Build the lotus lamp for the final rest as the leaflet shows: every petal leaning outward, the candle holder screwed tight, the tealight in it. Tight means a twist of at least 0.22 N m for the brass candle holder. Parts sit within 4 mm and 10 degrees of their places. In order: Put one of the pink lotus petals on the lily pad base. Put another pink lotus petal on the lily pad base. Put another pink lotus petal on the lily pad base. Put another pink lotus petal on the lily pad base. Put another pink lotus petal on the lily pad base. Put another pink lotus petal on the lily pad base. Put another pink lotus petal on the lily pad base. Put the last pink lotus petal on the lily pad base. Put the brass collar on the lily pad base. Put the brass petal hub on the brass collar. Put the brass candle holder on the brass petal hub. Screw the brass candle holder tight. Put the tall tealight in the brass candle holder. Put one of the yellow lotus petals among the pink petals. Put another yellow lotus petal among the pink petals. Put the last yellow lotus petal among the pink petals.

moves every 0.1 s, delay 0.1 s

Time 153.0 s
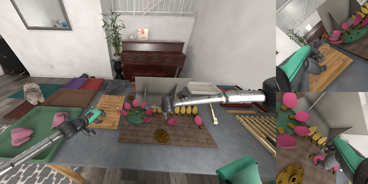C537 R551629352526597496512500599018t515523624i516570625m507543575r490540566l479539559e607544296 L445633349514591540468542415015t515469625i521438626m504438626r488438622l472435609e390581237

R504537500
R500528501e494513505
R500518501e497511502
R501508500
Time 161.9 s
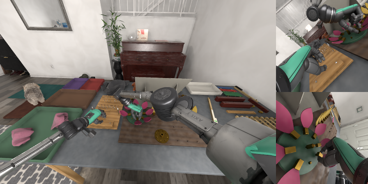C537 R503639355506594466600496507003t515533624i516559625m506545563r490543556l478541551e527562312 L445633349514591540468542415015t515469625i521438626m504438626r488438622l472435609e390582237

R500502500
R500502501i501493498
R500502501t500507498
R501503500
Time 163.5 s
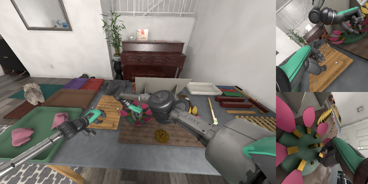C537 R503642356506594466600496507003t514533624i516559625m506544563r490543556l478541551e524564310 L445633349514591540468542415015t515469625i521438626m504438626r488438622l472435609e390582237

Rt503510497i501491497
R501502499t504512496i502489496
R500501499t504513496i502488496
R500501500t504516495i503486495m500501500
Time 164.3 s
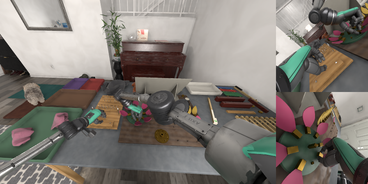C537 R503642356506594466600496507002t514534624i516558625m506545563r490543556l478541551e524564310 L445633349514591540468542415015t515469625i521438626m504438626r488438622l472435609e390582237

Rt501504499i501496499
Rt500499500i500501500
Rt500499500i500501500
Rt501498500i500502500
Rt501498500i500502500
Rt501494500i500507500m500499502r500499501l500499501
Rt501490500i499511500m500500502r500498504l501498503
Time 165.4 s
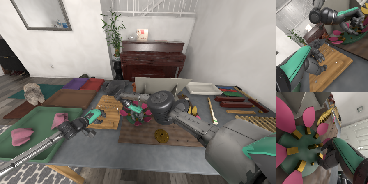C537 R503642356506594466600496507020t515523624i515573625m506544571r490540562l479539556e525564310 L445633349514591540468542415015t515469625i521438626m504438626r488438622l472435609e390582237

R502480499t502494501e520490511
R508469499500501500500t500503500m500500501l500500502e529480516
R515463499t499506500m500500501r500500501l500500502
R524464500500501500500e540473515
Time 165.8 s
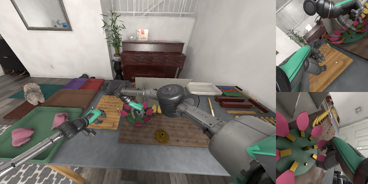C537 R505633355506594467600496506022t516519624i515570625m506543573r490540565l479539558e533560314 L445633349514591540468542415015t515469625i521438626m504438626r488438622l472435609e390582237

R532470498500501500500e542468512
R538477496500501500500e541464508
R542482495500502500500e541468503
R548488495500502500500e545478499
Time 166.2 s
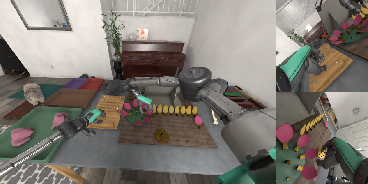C537 R519620354505595468600497505018t515524624i515570625m506543574r490540566l478539559e551546319 L445633349514591540468542415015t515469625i521438626m504438626r488438622l472435609e390581236

R551494495500502501500e547486495
R550498495
R546498495500502500500
R546500494501502500500
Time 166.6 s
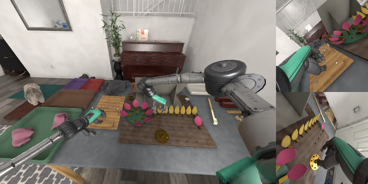C537 R540618352503595469600498503018t515524624i515570625m506543574r490540566l478539559e570539317 L445633349514591540468542415015t515469625i521438626m504438626r488438622l472435609e390582237

R547499495
R547499495501501500500
R547498494
R547499494500502500500
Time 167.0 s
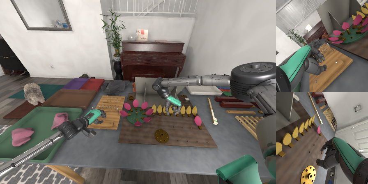C537 R563618349502595470600498501018t515524624i515570625m506543574r490540566l478539559e591538309 L445633349514591540468542415015t515469625i521438626m504438626r488438622l472435609e390582237

R548500494501502500500
R548501494501501500500
R548502494501501500500
R546503494501502500500
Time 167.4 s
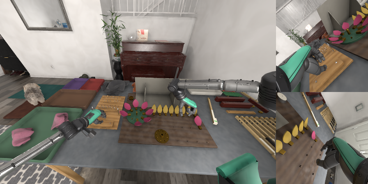C537 R581618347500596471600499498018t515524624i515570625m506543574r490540566l478539559e602538301 L445633349514591540468542415015t515469625i521438626m504438626r488438622l472435609e390582237

R543506494
R541514495501501500500
R540522495501501500500
R537528496501501500500
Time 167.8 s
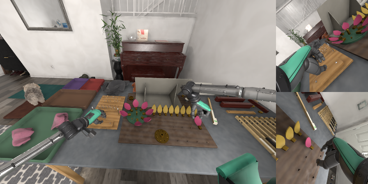C537 R600623344499596472600500496018t515524624i515570625m506543574r490540566l478539559e611541291 L445633349514591540468542415015t515469625i521438626m504438626r488438622l472435609e390582237

R532532497501501500500e504511494
R520536498
R507538498
R500530499
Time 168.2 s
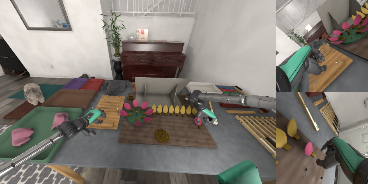C537 R611640343499596473600500495018t515524624i515570625m506543574r490540566l478539559e611546290 L445633349514591540468542415015t515469625i521438626m504438626r488438622l472435609e390582237

R500518499
R500508499
hold
hold
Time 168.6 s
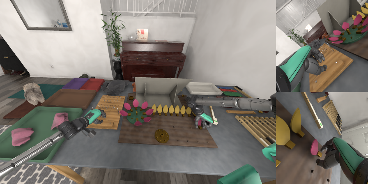C537 R611645343499596473600500495018t515524624i515570625m506543574r490540566l478539559e610548292 L445633349514591540468542415015t515469625i521438626m504438626r488438622l472435609e390582237

hold
R500500501
hold
R500501501
R501501501
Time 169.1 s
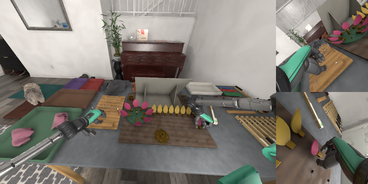C537 R611645343499596473600500495018t515524624i515570625m506543574r490540566l478539559e610548292 L445633349514591540468542415015t515469625i521438626m504438626r488438622l472435609e390582237

hold
hold
hold
Rt500505500i500495500
Rt499510500i500490500
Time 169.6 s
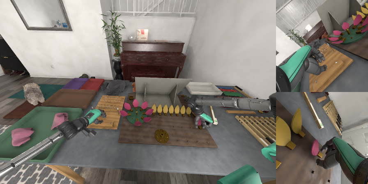C537 R611645343499596473600500495017t515524624i515570625m506543574r490540566l478539559e610548292 L445633349514591540468542415015t515469625i521438626m504438626r488438622l472435609e390582237

Rt500504500i500495500
Rt500510498i501491498m500500499r500500499l500500499
Rt500501500i500498500m500500501r500501500l500500501
Rt500503500r500500501
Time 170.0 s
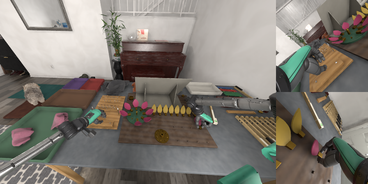C537 R611645343499596473600500495004t515533624i516561625m506544574r490540566l478539559e610548292 L445633349514591540468542415015t515469625i521438626m504438626r488438622l472435609e390582237

Rt501505499i501494499m499500500r499500500l501500500
Rt502519493i503481492m500500497r500500497l501501498
Rt504529486i506471485
Rt503527488i505473487m500500497r500500497l501500497
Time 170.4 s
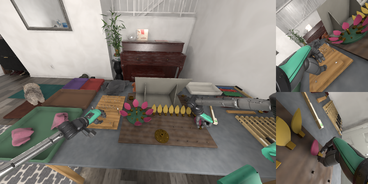C537 R611645343499596473600500495001t515535623i516560625m506544573r490540564l479540558e610548292 L445633349514591540468542415015t515469625i521438626m504438626r488438622l472435609e390582237

Rt503528488i505473487m500500497r500500497l500500498
Rt503528487i505472486m500500497r500500497l500500498
Rt503527488i504473487m500500497r500500497l500500498
Rt503525489i504475488m500500497r500500497l500501498
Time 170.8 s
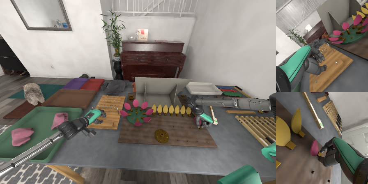C537 R611645343499596473600500495001t515536623i517559625m506544569r490540561l479540555e610548292 L445633349514591540468542415015t515469625i521438626m504438626r488438622l472435609e390582237

Rt503523490i503476489m500500497l500501498
R500497500t503521492i503478491m500500497r500501497l500501498
R500492500i504479492m500500497l500501498
R501488501t503520492i501479491l500501498
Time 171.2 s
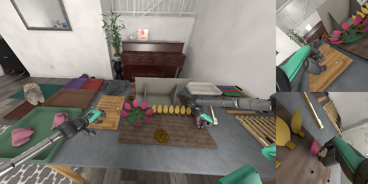C537 R611645343499596473600500495001t516535624i521559625m506544565r490541558l478541553e610548292 L445633349514591540468542415015t515469625i521438626m504438626r488438622l472435609e390582237

R501485502t501519492i497481491m500501498r500501499
R500490500t501511496i498488495
R500495500t502508498i500491497r499502499
Rt502492503i499507503m500499511r500499510l501497508
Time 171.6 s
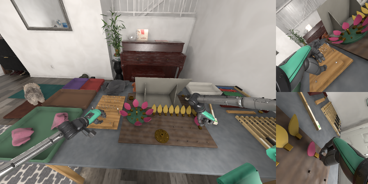C537 R612640343499596473600500495000t513543621i517552623m506545563r490542556l478542551e612547290 L445633349514591540468542415015t515469625i521438626m504438626r488438622l472435609e390582237

R501500500t502492503r500498510
hold
hold
Rt500496500i499503500
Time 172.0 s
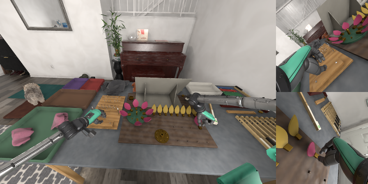C537 R612640343499596473600500495000t515536624i516558625m506544574r490540566l479539559e612547290 L445633349514591540468542415015t515469625i521438626m504438626r488438622l472435609e390582237

Rt500491500i499508500
Rt500489500i499511500
hold
hold
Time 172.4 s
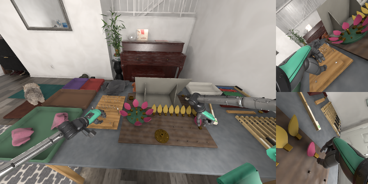C537 R612640343499596473600500495016t515525624i515569625m506544574r490540566l479539559e612547290 L445633349514591540468542415015t515469625i521438626m504438626r488438622l472435609e390582237

hold
R500500500
R499505500
R499511499
R499513499
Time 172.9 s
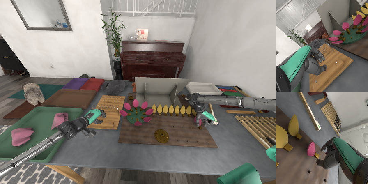C537 R612641343499596473600500495018t515524624i515570625m506544574r490540566l479539559e611547291 L445633349514591540468542415015t515469625i521438626m504438626r488438622l472435609e390582237

R499513500
R499508500
hold
hold
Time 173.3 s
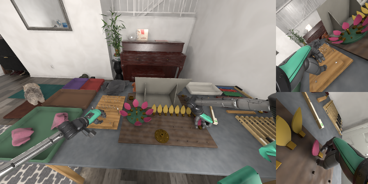C537 R612646343499596473600500495018t515524624i515570625m506544574r490540566l479539559e610548293 L445633349514591540468542415015t515469625i521438626m504438626r488438622l472435609e390582237

Rt500506500i500494500
Rt500511500i501489500
Rt500512500i501487500
Rt501512497i502486496m500500499r500500499l500500499
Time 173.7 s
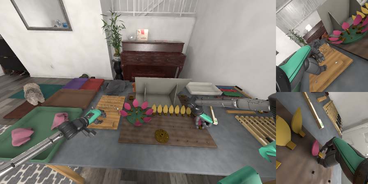C537 R612646343499596473600500495007t515531624i515564626m506544574r490540566l479539559e610548293 L445633349514591540468542415015t515469625i521438626m504438626r488438622l472435609e390582237

Rt503525490i505474489m500500497r500500497l500500498
Rt503526488i505474487l501500497
Rt501517494i503482493m500500497r500500497
Rt501515495i503484494m500500497r500500497l501501497
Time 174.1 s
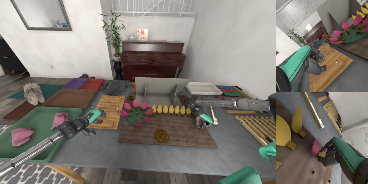C537 R611646343499596473600500495001t515536623i516559625m506544571r490540563l479539557e610548292 L445633349514591540468542415015t515469625i521438626m504438626r488438622l472435609e390582237

Rt501514495i502485494m500500497r500500497
Ri502485495m500500497r500500497l500500498
Rt501514495i502486495m500500497r500500497l500500498
R500497500
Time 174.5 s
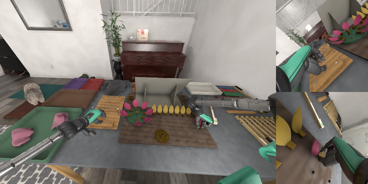C537 R611646343499596473600500495001t515535624i516560625m507544568r490540560l480539554e610548293 L445633349514591540468542415015t515469625i521438626m504438626r488438622l472435609e390582237

R500492499t501513496m500500497r500501498l500501498
R500488499
R500487499
R500490499t502515495i503484494m500501498r499501499l500501499
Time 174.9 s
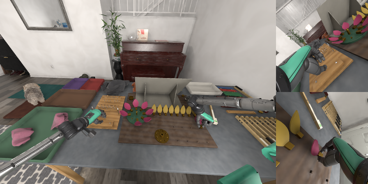C537 R611642343499596473600500495002t515535624i516560625m507544564r490541557l479540552e611547290 L445633349514591540468542415015t515469625i521438626m504438626r488438622l472435609e390582237

Rt502518493i503481492
R500499500t501513495i502486495
Rr500501499l500501500
Rt502514495
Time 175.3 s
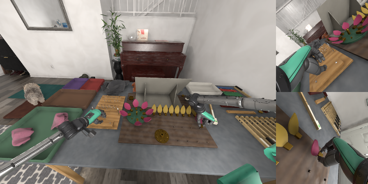C537 R611641343499596473600500495002t515535624i516559625m507545563r490542557l479541551e612547290 L445633349514591540468542415015t515469625i521438626m504438626r488438622l472435609e390582237

R500495500i503485495r500502499
R500487500
R500479501
R498472501
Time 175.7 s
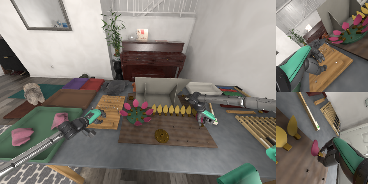C537 R611636343499596474600500495002t515535624i517559625m507545563r490543556l478542551e613546288 L445633349514591540468542415015t515469625i521438626m504438626r488438622l472435609e390582237

R493472501500497500500
R487478502500492500500t502516495i502484494
R483484502500489500500t501514495i501486494
R480488502500488500500i501486495
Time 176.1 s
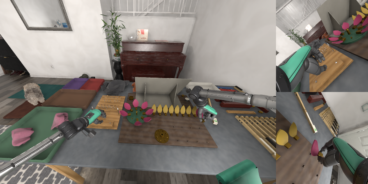C537 R607627344501597474600500503002t515535624i517559625m507545563r490543556l478542551e615544286 L445633349514591540468542415015t515469625i521438626m504438626r488438622l472435609e390582237

R479491502500487500500t502514496
R477492502500487500500t502515495
R476493502500487500500e497495505
R475493502500487500500
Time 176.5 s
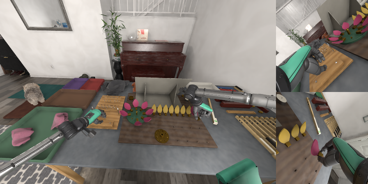C537 R597623345507597475597500525002t515535624i516560625m507545563r490543556l478542551e615543286 L445633349514591540468542415015t515469625i521438626m504438626r488438622l472435609e390582237

R476495502500487500500t502513496
R477498502500487500500
R477499502500487501500
R476499503500487501500
